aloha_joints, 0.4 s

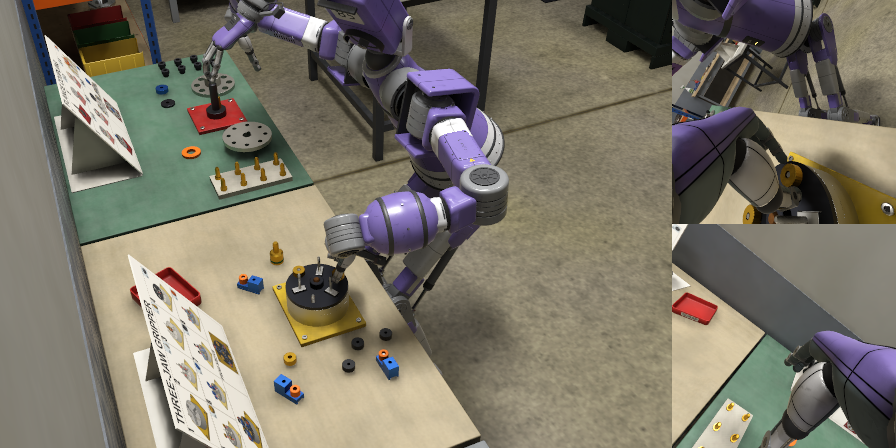R joints 132 48 -52 125 -94 115 -109, 422 -156 332, 0 0 -100, 100 0 0, 96, tips 15 -12 123, 21 106 124, 4 106 125, -13 107 122. L joints 131 84 -103 96 130 -91 -121, 393 360 95, 20 -16 -97, 60 80 0, 20, tips 15 -23 124, 15 -71 125, 6 -44 74, -10 -40 66. Torso joints 360. Base. Camera 888 1447 1211, -32 -70 -64, -90 43 -2
[2.286, 1.460, -1.804, 1.684, 2.268, -1.581, -2.105, 0.20, 0.015, -0.023, 0.124, 0.015, -0.071, 0.125, 0.006, -0.044, 0.074, -0.010, -0.040, 0.066, 2.312, 0.837, -0.906, 2.186, -1.642, 1.999, -1.909, 1.00, 0.015, -0.012, 0.123, 0.021, 0.106, 0.124, 0.004, 0.106, 0.125, -0.013, 0.107, 0.122, 0.360, 0.000, 0.000, 0.000]

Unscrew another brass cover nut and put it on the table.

[2.257, 1.372, -1.796, 1.615, 2.250, -1.705, -2.281, 0.20, 0.015, -0.023, 0.124, 0.015, -0.070, 0.125, 0.006, -0.043, 0.073, -0.010, -0.040, 0.066, 2.308, 0.839, -0.907, 2.186, -1.644, 1.996, -1.911, 1.00, 0.015, -0.012, 0.123, 0.021, 0.106, 0.124, 0.004, 0.106, 0.125, -0.013, 0.107, 0.122, 0.361, 0.000, 0.000, 0.000]
